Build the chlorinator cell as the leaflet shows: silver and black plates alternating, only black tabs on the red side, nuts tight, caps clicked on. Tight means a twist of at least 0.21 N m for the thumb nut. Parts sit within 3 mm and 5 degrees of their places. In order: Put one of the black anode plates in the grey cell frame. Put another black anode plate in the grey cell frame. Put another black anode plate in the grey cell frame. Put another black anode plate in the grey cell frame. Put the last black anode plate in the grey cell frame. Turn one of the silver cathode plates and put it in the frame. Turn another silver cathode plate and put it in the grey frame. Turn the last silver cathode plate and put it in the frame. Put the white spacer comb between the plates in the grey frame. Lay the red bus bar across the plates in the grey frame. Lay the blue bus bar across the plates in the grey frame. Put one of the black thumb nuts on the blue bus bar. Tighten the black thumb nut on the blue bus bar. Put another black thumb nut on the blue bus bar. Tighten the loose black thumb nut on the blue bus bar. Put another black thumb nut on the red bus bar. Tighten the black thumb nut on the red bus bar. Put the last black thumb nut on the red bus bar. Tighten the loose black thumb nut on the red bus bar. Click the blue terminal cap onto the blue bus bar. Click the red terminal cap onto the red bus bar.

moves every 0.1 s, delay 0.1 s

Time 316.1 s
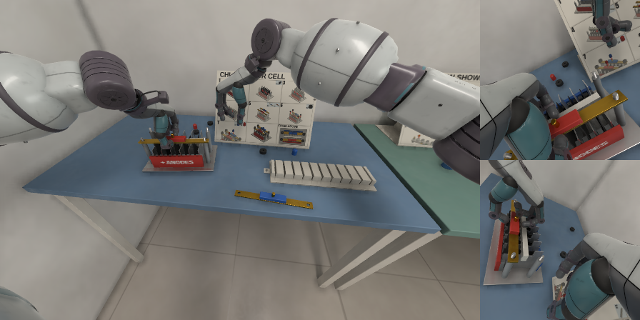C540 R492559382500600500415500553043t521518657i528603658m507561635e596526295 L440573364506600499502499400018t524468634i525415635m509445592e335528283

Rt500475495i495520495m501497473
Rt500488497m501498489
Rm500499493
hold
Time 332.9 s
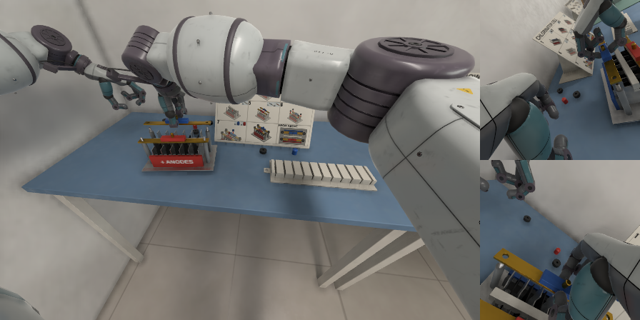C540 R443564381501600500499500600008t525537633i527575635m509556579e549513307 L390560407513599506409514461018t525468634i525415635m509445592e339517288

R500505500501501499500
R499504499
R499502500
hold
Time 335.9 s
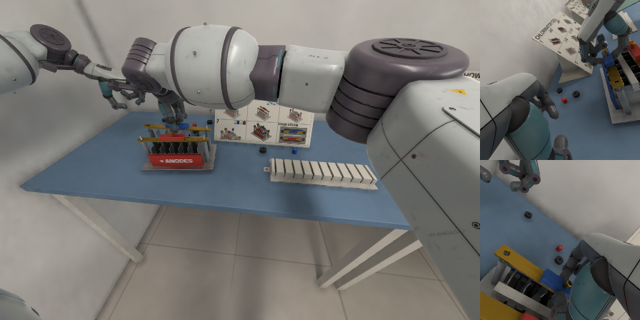C540 R442568380502600501500499600008t524537633i527575635m509556579e548514307 L390559407513599506409514461018t525468634i525415635m509445592e339518288

hold
hold
hold
R500500500
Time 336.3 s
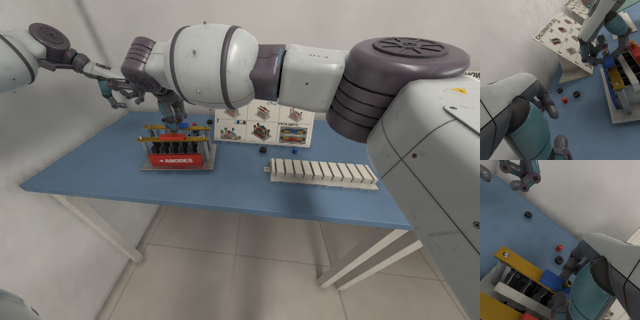C540 R443568380502600501500499600008t524537634i527575635m509556579e548513307 L390558407513599506409514461018t525468634i525415635m509445592e339518288

R500501499
R500501499501500499500
R499501499
R499501500500500498500
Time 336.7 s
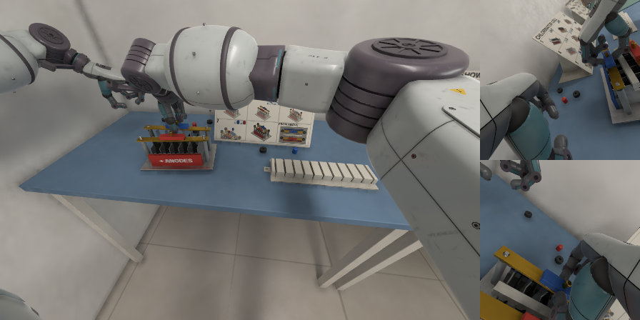C540 R442569380503600502500498600008t524537634i527575635m509556579e548514306 L390559407513599506409514461018t525468634i525415635m509445592e339518288

R499502500
R500502500500500498500
R500502499t501506497
R500501499
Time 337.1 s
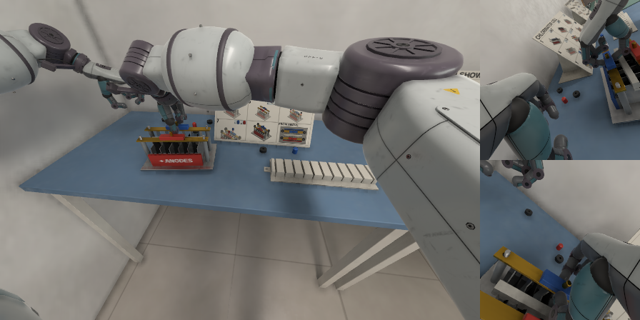C540 R443570380505600501500499600008t524537634i527575635m509556579e547514307 L390559407513599506409514461018t525468634i525415635m509445592e339518288

R499501499
R499501500
R499502500
R500502500
R500499500
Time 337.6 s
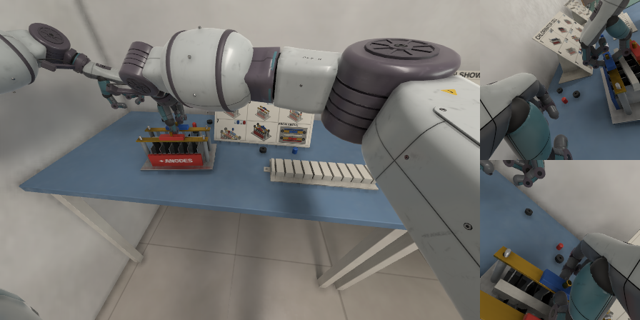C540 R442570380505600502500498600008t524537633i527575635m509556579e546514307 L390558407513599506409514461018t525468634i525415635m509445592e339518288

hold
hold
hold
hold
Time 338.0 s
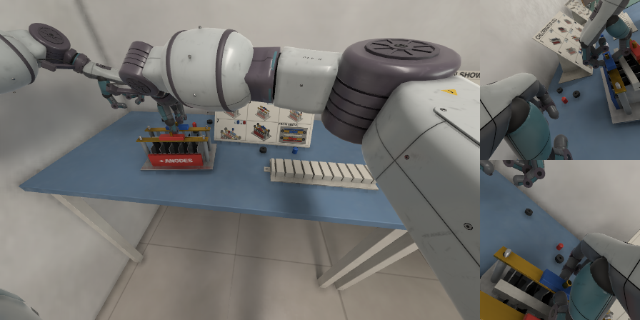C540 R442570380506600502500498600008t524537633i527575635m509556579e547514307 L390559407513599506409514461018t525468634i525415635m509445592e339518288

hold
R500500500t501504498i500496498
R500500501t500501500i500499500
R500500502t500499500i500501500
R500499503
R500497502i500501500
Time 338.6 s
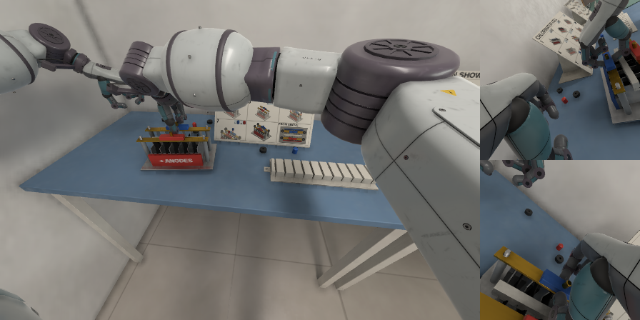C540 R442570381506600502500498600009t524536633i527576635m509556579e546514307 L390558407513599506409514461018t525468634i525415635m509445592e339518288

R500495502t500499500i500501500
R500492501t500497500i500503500
R500491501t500495500i500504500
Rt500496499
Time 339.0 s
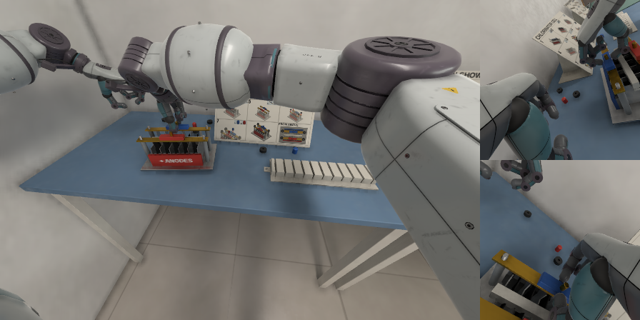C540 R442568381505600502500498600013t524533633i527578635m509556579e546513307 L390559407513599506409514461018t525468634i525415635m509445592e339518288

Rt500500499i499503500m500499505
Rt500503500i499502500m500498509
Ri499502500m500498509
R500499499t500499500i499504500m500500508e499495499 Le500493499
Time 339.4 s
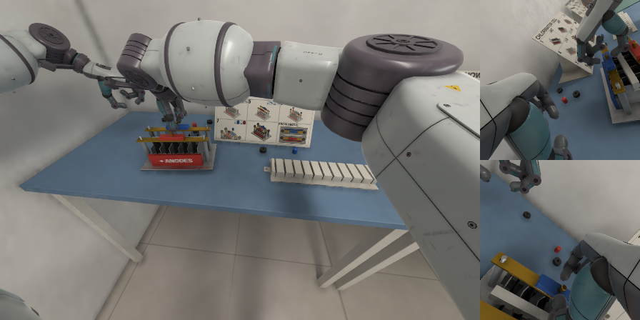C540 R442567381506600502500498600015t524533633i526581635m509554585e546513307 L390559407513599506409514461018t525468634i525415635m509445592e339518288

R500493500t500496500i499506500m500501506
R500485500
R501478500500499500500
R503471500500497500500
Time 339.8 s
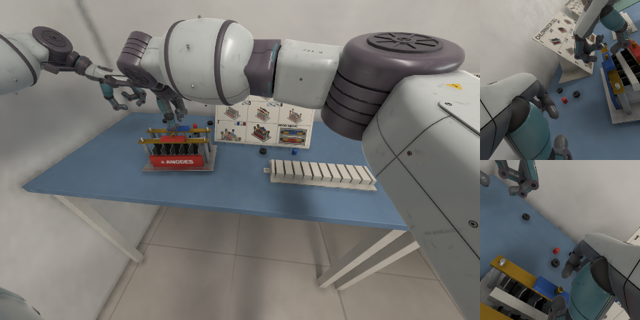C540 R442565382506600502500498600021t524530633i525587635m509554592e546512307 L390560408513599506409514461018t525468634i525415635m509445592e339517288

R513474499500493500500e518488496
R524482498500488500500
R533490499499484501500
R535496499499482502500e548508494
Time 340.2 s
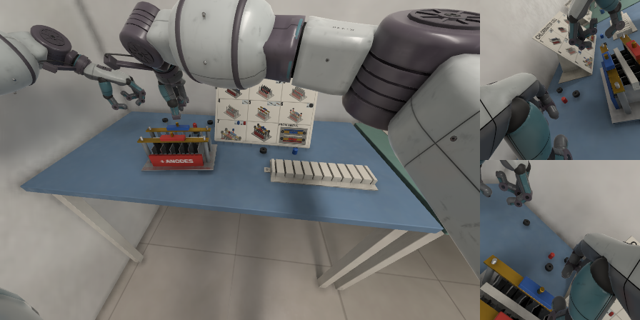C540 R449554381506600503487498599021t524529633i525587635m509554592e553507305 L390559407513599506409515461018t525468634i525415635m509445592e340518288

R535501499499482501500e548505491 Le500496500
R534500498499481501500e545502489
R535502498498481501500 Le500505500
R535498501499481502500e540511489
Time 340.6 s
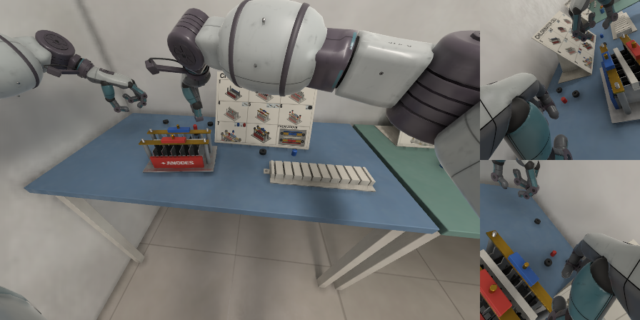C540 R463557381504600503462499592021t524529633i525588635m509554592e572513303 L390563408513599506409514461018t525468634i525415635m509445592e340519289

R536505500498482501500 Le500507500
R535498501499482501500e533512489
R535504499498482501500
R534497502499481501500
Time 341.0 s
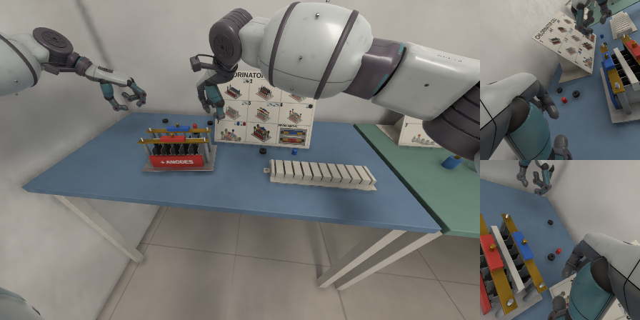C540 R477556380502600503439499579021t524529633i525588635m509554592e587517298 L390561407513599506409514461018t525468634i525415635m509445592e339518288

R535501500498481501500
R535500500498482501500
R534501499498482500500e517514492
R534503500498482500500
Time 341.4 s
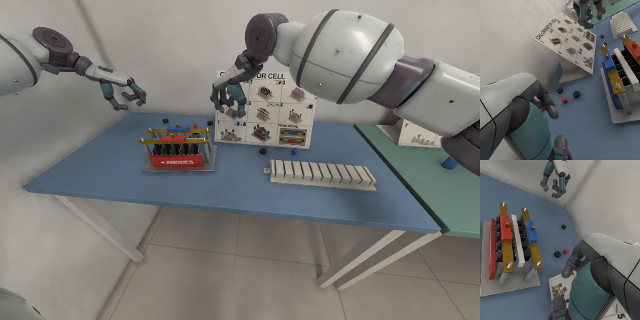C540 R491556380500600502420499560021t524529633i525588635m509554592e597524294 L390561408513599506409515461018t525468634i525415635m509445592e339518288

R533507500498484500500
R532512502499486500500
R528517502499488499500
R526521502499490500500e508514495
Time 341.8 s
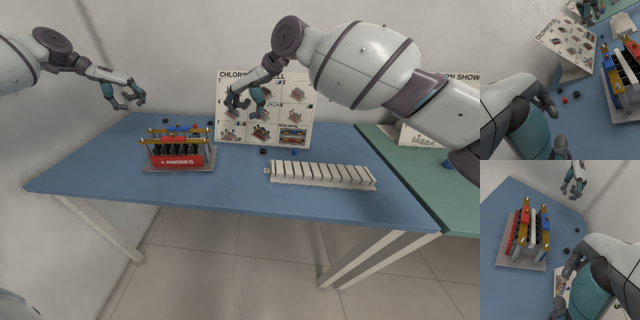C540 R504559380500600501409499541021t524529633i525588635m509554592e602530291 L390561408513599506409515461018t525468634i525415635m509445592e339518288

R526523502499491500500
R527523503499492500500
R526523503499492499500
R524523503500492499500
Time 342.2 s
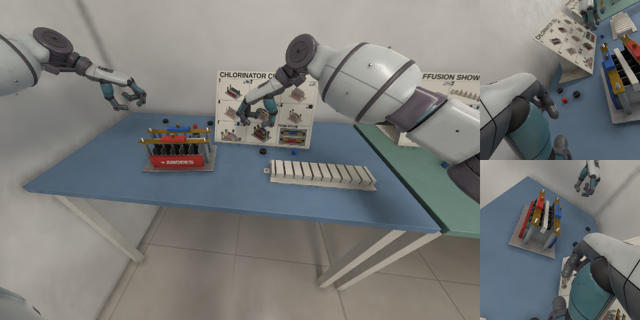C540 R515568381499600500404499529021t524529633i525588635m509554592e606537289 L390561408513599506409514461018t525468634i525415635m509445592e339518288

R519525502500493499500
R515528501500495500500e504513496
R508531501
R503531501500499500500
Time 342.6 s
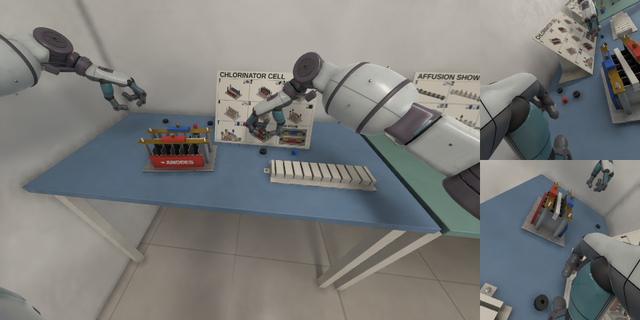C540 R523579382500600501402500520021t524529633i525588635m509554592e607544287 L390561408513599506409514461018t525468634i525415635m509445592e339518288

R500527500
R500519500
R500510500
hold
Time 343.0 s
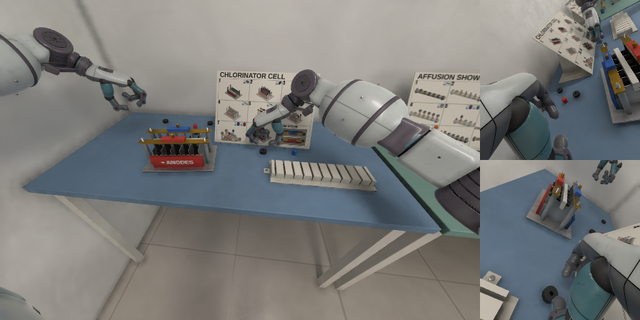C540 R523589382500600500402500520021t524529633i525588635m509554592e607550286 L390561408513599506409514461018t525468634i525415635m509445592e339518288

R500499500
hold
hold
R500504499
R500509499
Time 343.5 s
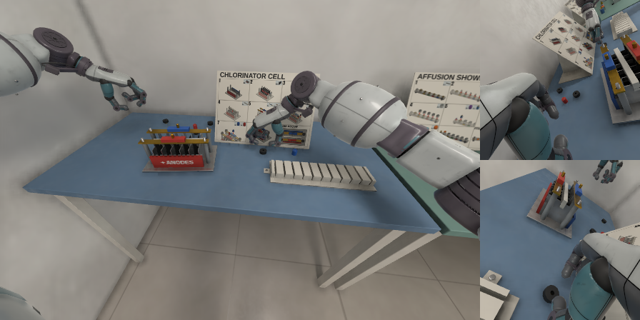C540 R523589382500600501402500520021t524529633i525588635m509554592e607550286 L390561408513599506409514461018t525468634i525415635m509445592e339518288

R500512499
R500512499
R500512498e501502499
R500511498499500499500
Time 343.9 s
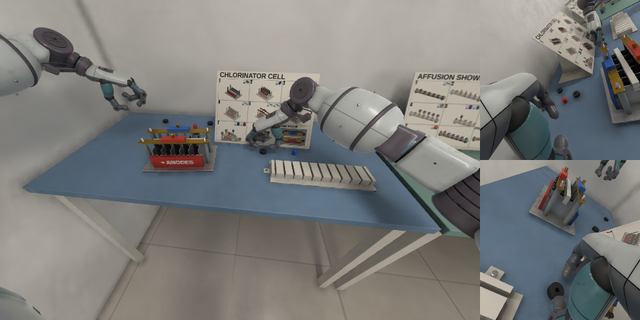C540 R523594381500600500402500520021t524529633i525588635m509554592e608553286 L390561408513599506409514461018t525468634i525415635m509445592e339518288

R500506499
R499504499500500500500
hold
hold
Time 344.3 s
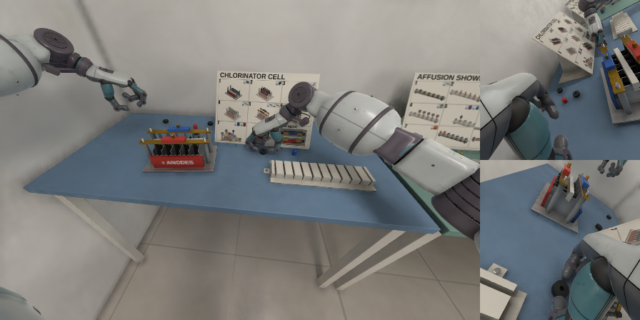C540 R523597381500600500402501520021t524529633i525588635m509554592e608553286 L390561408513599506409514461018t525468634i525415635m509445592e340518288

hold
R500501501
R500503501
R500504501
R499504500
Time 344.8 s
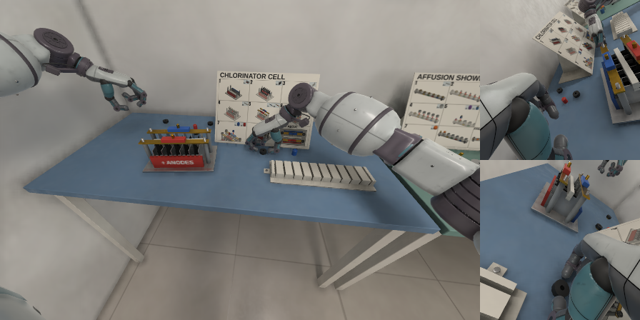C540 R523598381500600500402500520021t524529633i525588635m509554592e608554286 L390561408513599506409514461018t525468634i525415635m509445592e340518288

R499503500
R500503500
R501503500
R501504500
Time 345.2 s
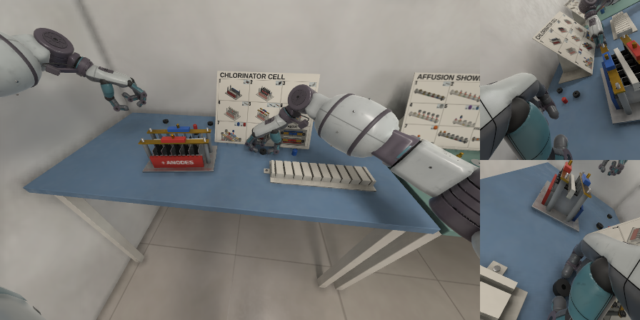C540 R523599381500600500402500520021t524529633i525588635m509554592e607554286 L390561408513599506409514461018t525468634i525415635m509445592e340518288

R500504499
R500504499
R500500500
hold
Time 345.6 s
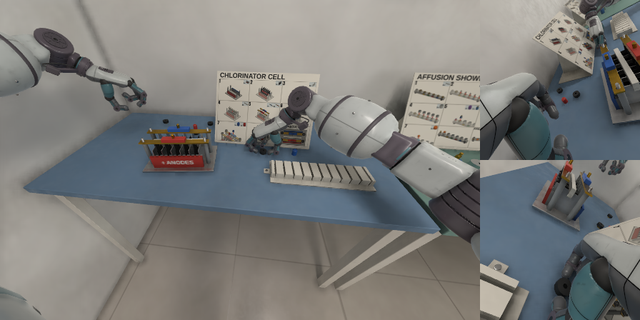C540 R523600381500600500402500520021t524529633i525587635m509554592e608555285 L390561408513599506409514461018t525468634i525415635m509445592e340518288

hold
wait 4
Rt500504500i501496500
Rt500505500i501495500
hold
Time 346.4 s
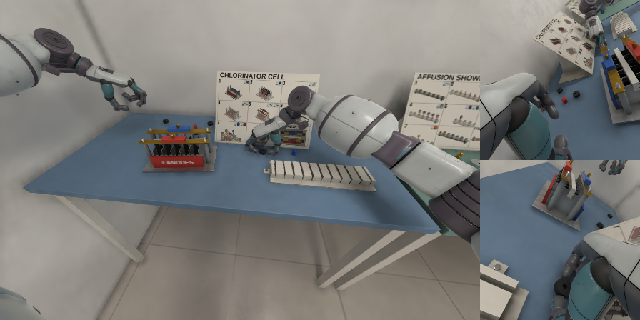C540 R523600381500600500402500520019t524531633i526586635m509554592e607555285 L390561408513599506409514461018t525468634i525415635m509445592e340518288

Ri500495500
Ri500495500
Rt499501500
Rt500498500i500500499
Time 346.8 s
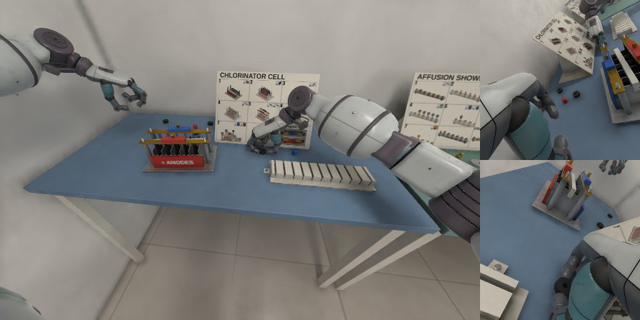C540 R523600381500600500402500520013t524534633i526580635m509554592e607555285 L390561408513599506409514461018t525468634i525415635m509445592e340518288

R500501500t500501499i500499499m500500498
Rt501502499i501498499m500499496
R500502499t501504498i501496499
Rm500500496
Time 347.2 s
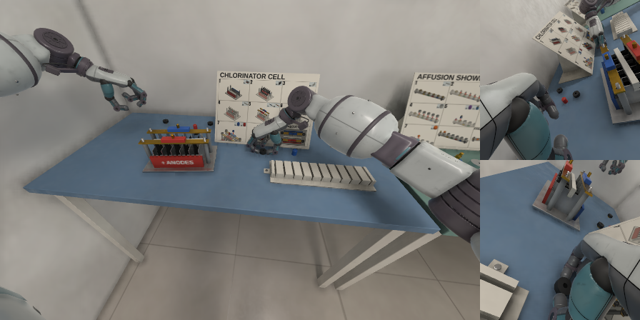C540 R523600381500600500402500520013t524534633i526580635m509554590e607555285 L390561408513599506409514461018t525468634i525415635m509445592e339518288

R500502500t500503499i500496499m500500496
Rm500500496
Rm500500496
Rm500500496
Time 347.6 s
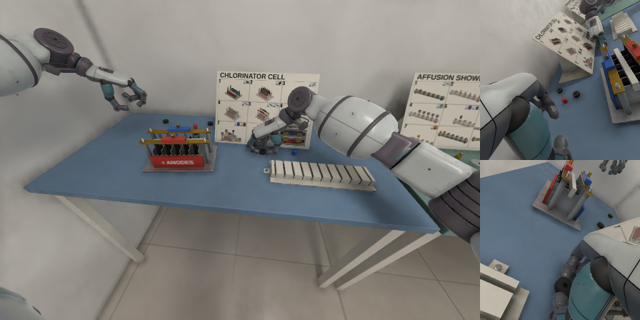C540 R523600381500600500402500520011t525535633i526579634m509554585e607555285 L390561408513599506409514461018t525468634i525415635m509445592e340518288

hold
Rm500500497
hold
Rm500501498
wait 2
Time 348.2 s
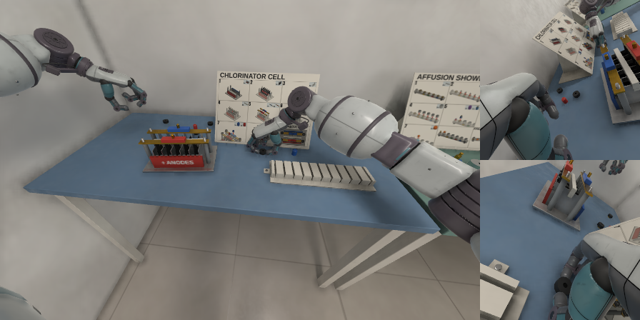C540 R523600381500600500402500520012t525535633i526579634m509555580e607555285 L390561408513599506409514461018t525468634i525415635m509445592e340518288

R500497500
R501494500
R501491500
R500490500
R498487500
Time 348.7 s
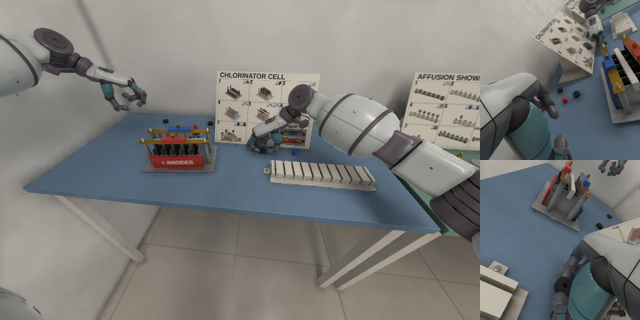C540 R523598381500600500402500520012t525535633i526580635m509555579e608554285 L390561408513599506409514461018t525468634i525415635m509445592e339518288

R497485500
R496479500
R496474499e499485503
R495471499
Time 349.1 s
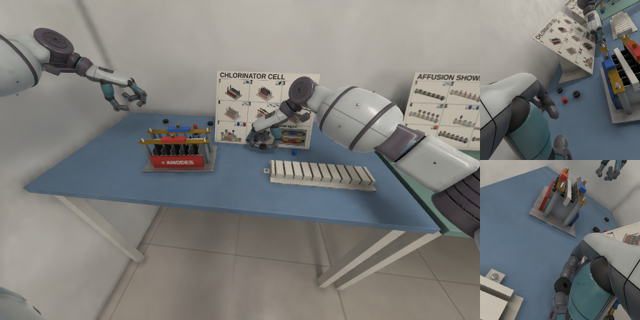C540 R522592381500600500402500520012t525535633i526580635m509555579e607552286 L390561408513599506409514461018t525468634i525415635m509445592e339518288

R495471498
R494472498
R492474499
R486477500e493484507
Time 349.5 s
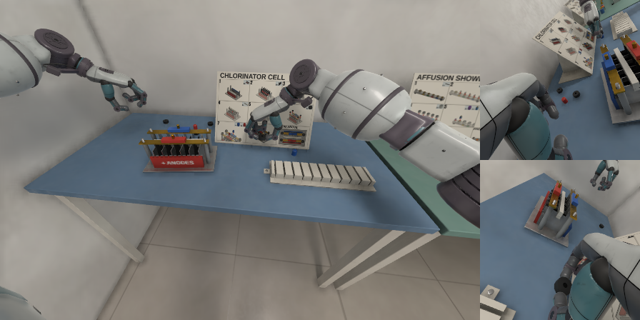C540 R520580380500600500402500520012t525535633i526580635m509555579e607546288 L390562408513599506409514461018t525468634i525415635m509445592e340518288

R481480501
R476485501
R473488501
R472490501
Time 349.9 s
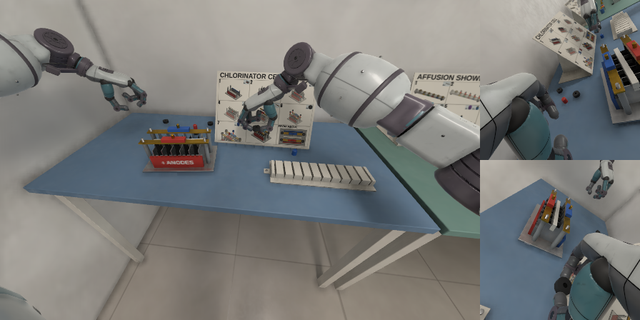C540 R513571381500600500402500520012t525535633i526580635m509555579e603540291 L390561408513599506409514461018t525468634i525415635m509445592e340518288

R473489501
R473490500e484491509
R472491500
R472491500
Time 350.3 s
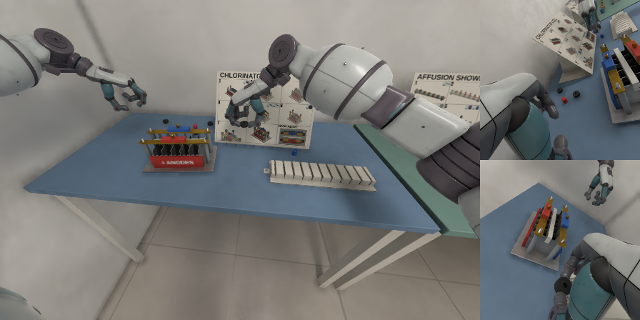C540 R501567381501600500402501520012t525535633i526580635m509555579e596538295 L390561408513599506409514461018t525468634i525415635m509445592e340518288

R471493500
R472492501
R472492500e482491508
R472492500
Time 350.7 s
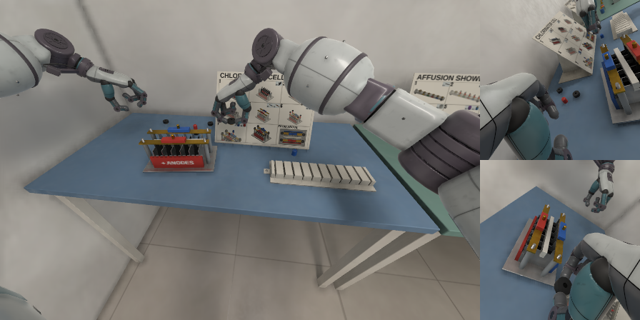C540 R490564381501600500402501520012t525535633i526580635m509555579e588536299 L390562408513599506409514461018t525468634i525415635m509445592e340518288

R471493500
R471498500
R471501499
R473506500e483499506
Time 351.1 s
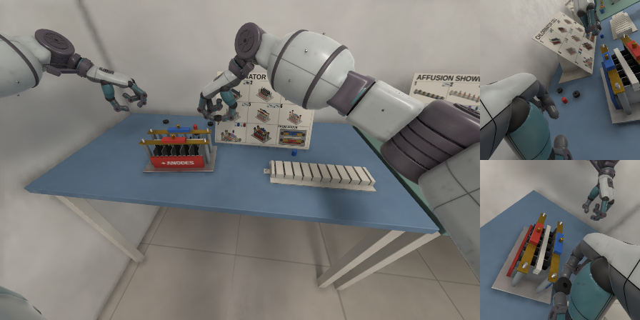C540 R478562381501600500402501520012t525535633i526580635m509555579e580533302 L390562408513599506409514461018t525468634i525415635m509445592e340518289

R477510501
R485513501
R493512500
R499508500
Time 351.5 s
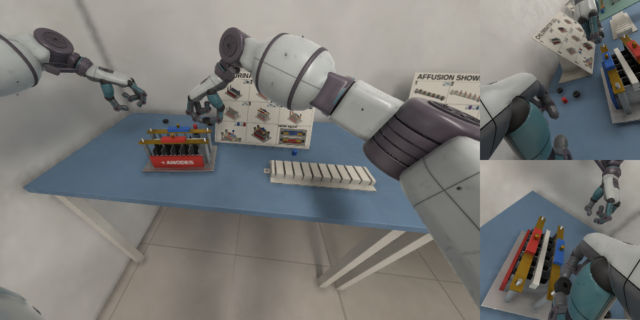C540 R468565381501600500402501520012t525535633i526580635m509555579e574533304 L390561408513599506409514461018t525468634i525415635m509445592e340518288

R500503499
hold
hold
hold
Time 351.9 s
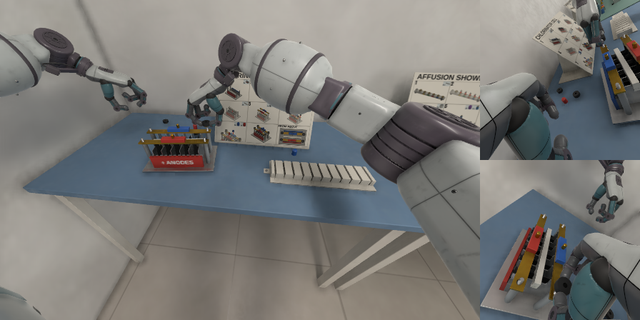C540 R468567381500600500402500520012t525535633i526580635m509555579e574535304 L390561408513599506409514461018t525468634i525415635m509445592e339518288

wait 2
R500502501
R500503502
R500504502
R500504501
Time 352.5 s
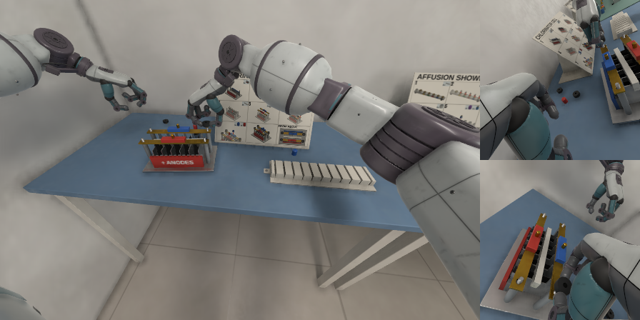C540 R468568382500600500402500520012t525535633i526580635m509555579e573535304 L390561408513599506409514461018t525468634i525415635m509445592e339518288

R500504501
R499503500
hold
hold
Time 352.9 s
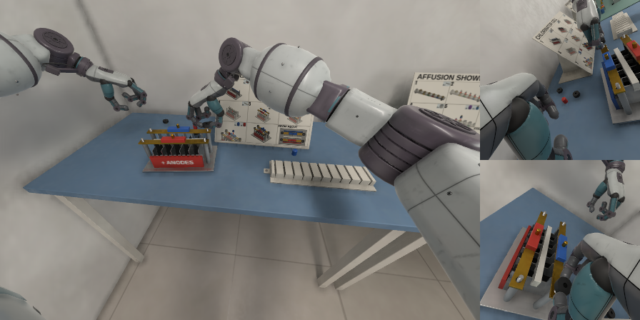C540 R468569382500600500402500520012t525535633i526580635m509555579e573536304 L390561408513599506409514461018t525468634i525415635m509445592e339518288

hold
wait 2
R501501500
hold
R501502499
